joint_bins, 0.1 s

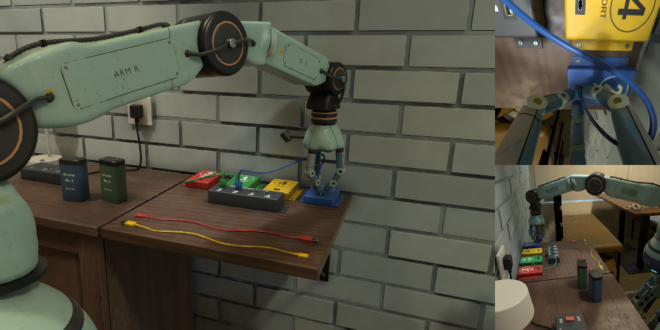R joints 31 61 37 4 72 5, 574 -363 848, 0 -3 -100, 80 -59 1, 11, tips 0 -12 147, 16 7 149, -10 6 147. Torso joints 229. Base. Camera -418 -411 1159, 94 22 -26, 23 -97 1

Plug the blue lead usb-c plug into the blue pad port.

128 128 128 128 128 128 17 128 130 128 125 127 128 129 127 128 128 128 128 128
